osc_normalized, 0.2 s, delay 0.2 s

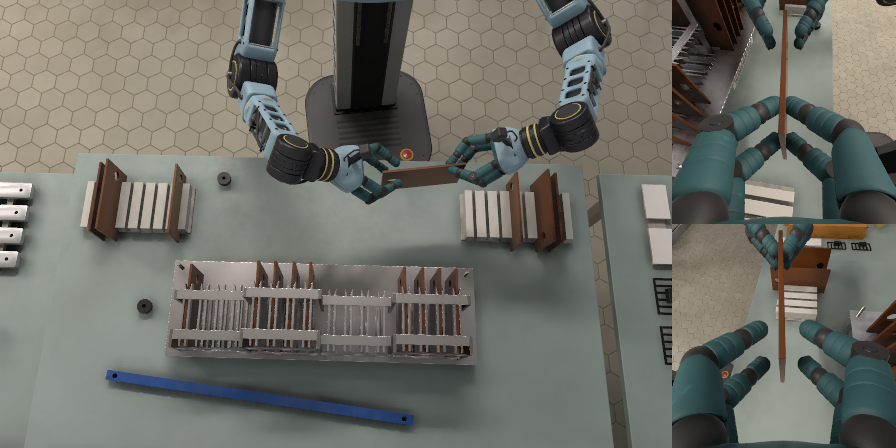R 544 -65 216, 1 84 -55, 100 -2 -2, 25, tips 19 -21 130, 19 21 131, -19 21 131, -19 -21 131. L 543 68 221, 1 -82 -57, -100 0 -1, 0, tips 19 6 130, 19 -8 131, -19 -7 130, -19 7 130. Base. Camera 961 -208 1243, -31 3 -95, 11 99 -1

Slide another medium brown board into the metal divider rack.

[0.000, 0.000, 0.000, 0.000, 0.000, 0.000, 0.73, 0.000, 0.013, 0.000, 0.000, -0.015, 0.000, 0.000, -0.015, 0.000, 0.000, 0.015, 0.000, 0.000, 0.000, 0.000, 0.000, 0.000, 0.000, 0.99, 0.000, 0.000, 0.000, 0.000, 0.000, 0.000, 0.000, 0.000, 0.000, 0.000, 0.000, 0.000, 0.000, 0.000, 0.000]
